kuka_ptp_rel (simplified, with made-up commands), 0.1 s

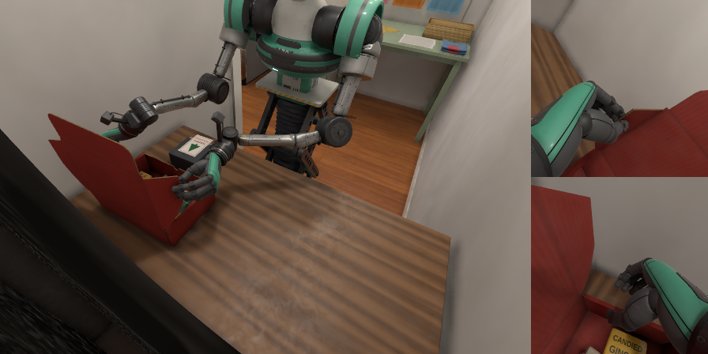R joints 34 5 -6 76 -29 -78 96, 647 -305 127, 50 7 -86, 14 -99 0, 40, tips 15 19 124, 21 75 126, 4 74 125, -13 75 122, -28 77 109. L joints 35 9 -52 81 -52 -61 168, 644 16 216, 90 -43 -10, -43 -90 -1, 0, tips 16 -40 124, 20 -52 125, 4 -53 124, -12 -52 122, -27 -50 109. Torso joints 330. Base. Camera 912 417 694, -62 -36 -70, -53 85 4

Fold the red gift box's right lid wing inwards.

R: GRIP(40.7)
